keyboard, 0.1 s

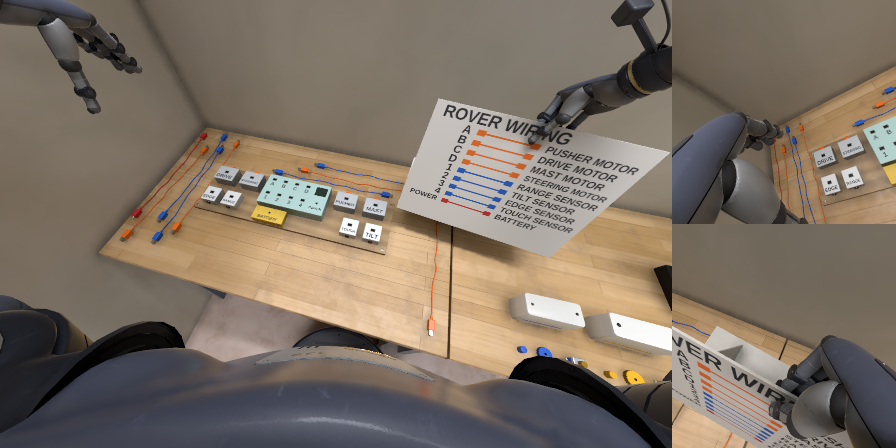R 412 327 407, -42 88 -20, 27 34 90, 0, tips 15 38 124, 22 50 126, 3 50 124, -12 48 122, -27 48 108. L -370 215 399, 0 100 0, -8 0 -100, 96, tips 15 12 123, 21 -106 124, 4 -106 125, -13 -107 122, -28 -104 102. Base. Camera 1446, 0 86 51, 100 0 0

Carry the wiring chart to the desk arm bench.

R> d23 f1 s7
